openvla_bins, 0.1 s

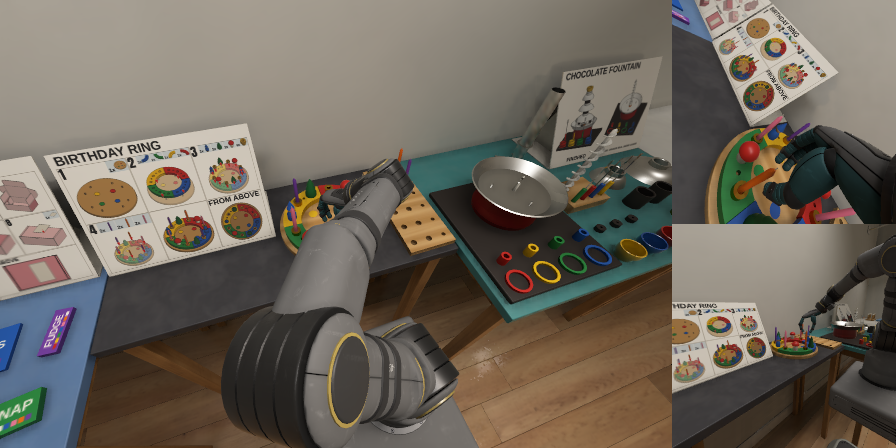R -9 -6 623, -6 62 78, -68 -60 42, 26, tips 13 20 104, 18 58 105, 3 59 105. Base. Camera 617, 0 -63 -78

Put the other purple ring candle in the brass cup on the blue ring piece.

134 119 129 127 134 132 81 128 128 128 128 128 128 128 128 128 128 128 128
